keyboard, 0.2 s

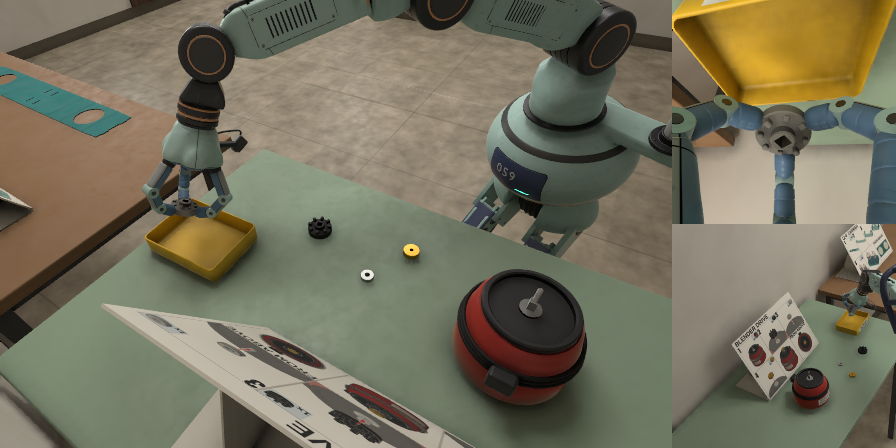R -265 446 479, -31 89 -33, 37 -20 -90, 36, tips 0 -26 132, 22 13 132, -23 14 132. Camera 537, -3 71 70, 100 4 0

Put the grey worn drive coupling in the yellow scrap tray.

> a1 f13 x15
